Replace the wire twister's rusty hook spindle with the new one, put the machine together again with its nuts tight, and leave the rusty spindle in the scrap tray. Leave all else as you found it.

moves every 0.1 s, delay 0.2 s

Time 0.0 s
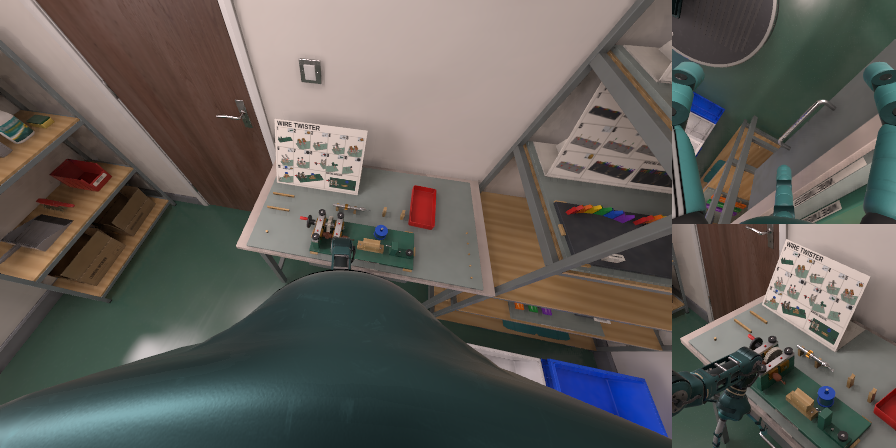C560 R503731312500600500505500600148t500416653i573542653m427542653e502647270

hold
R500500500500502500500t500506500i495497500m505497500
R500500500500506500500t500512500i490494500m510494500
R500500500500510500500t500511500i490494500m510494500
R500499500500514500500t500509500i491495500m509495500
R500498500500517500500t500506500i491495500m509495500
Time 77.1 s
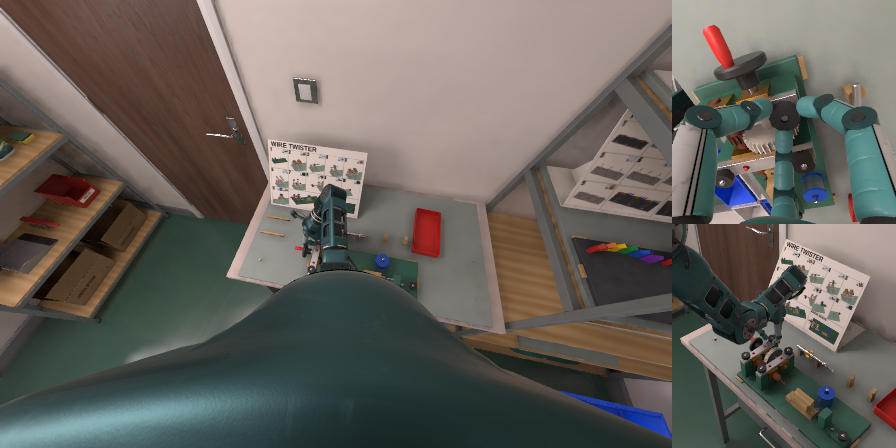C560 R481699348500600500585500553027t500479651i520511653m481511652e499638292

Rt500499500
Ri500500499
R500500500500501500500
R501500500500515500500
R501499500500533500500
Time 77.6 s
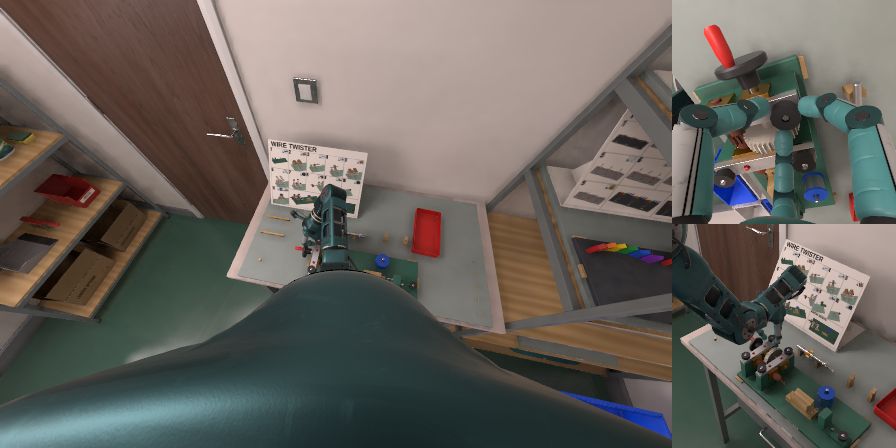C560 R482699348500600500585500553032t500476651i521512652m479512652e499638292

R500499500501543500500
R500500499501545500500t500499500i502501500m499501500
R500500499500545500500t500498501i502501501
R500500500500545500500t500497501i502501501
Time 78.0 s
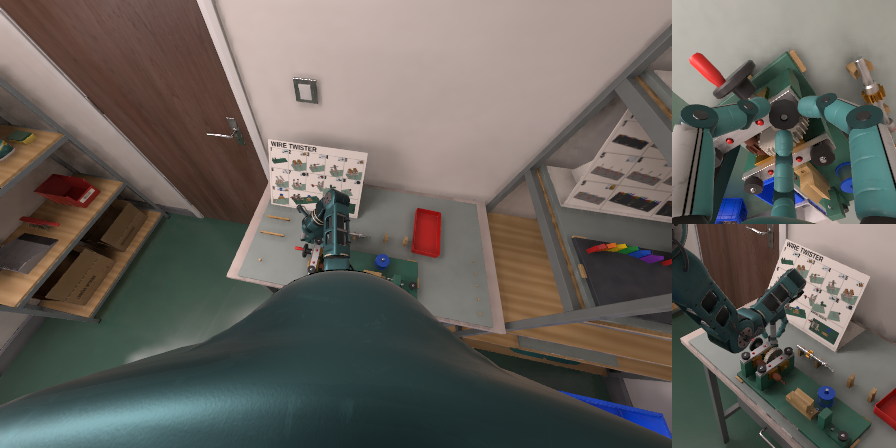C560 R482699348501600500599499515032t500476651i521512651m479512652e501642285

R499500500501545500500m499501501
R499500500501545500500
R500500500501545500500
R500500499500544500500
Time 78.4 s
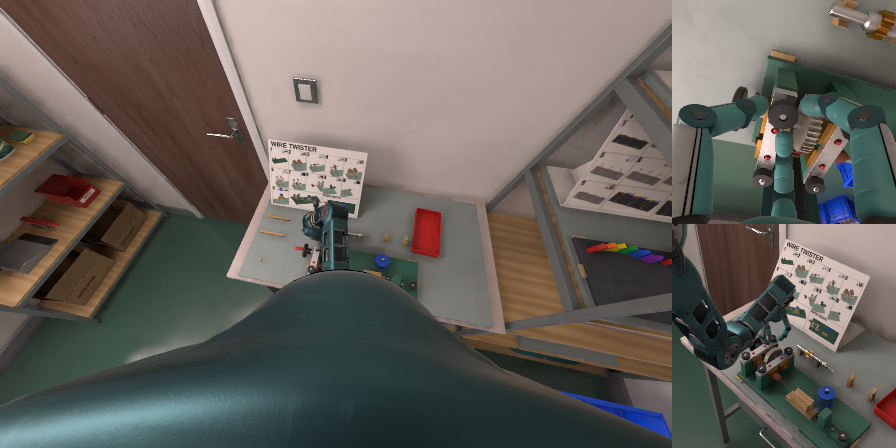C560 R482699348500600499586499450036t500474652i523513652m477513652e500646274

R499501499500534500500t500499501
R499502500501520499500
R499501500501509499500i501500500
R500500500500503500500
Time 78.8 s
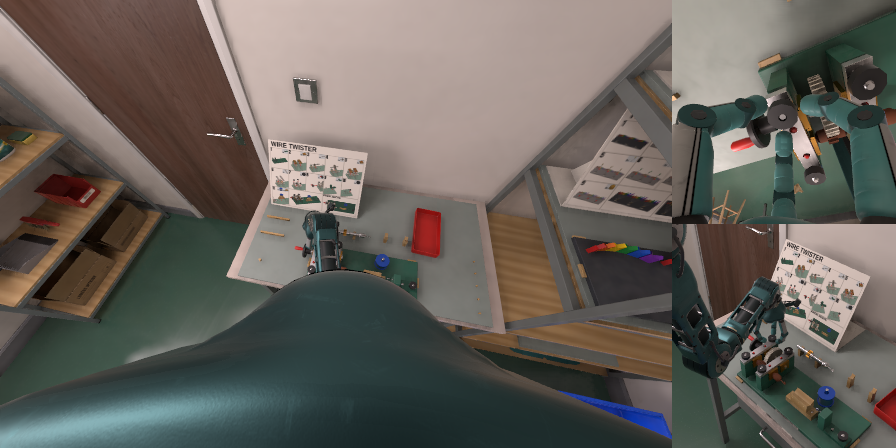C560 R482699348500600499542500409037t500473652i523513652m477514653e499648268

R500500500
Rt500503500i499499501m502499500
Rt500506500i494497501m505497500
Rt500506500i494497500
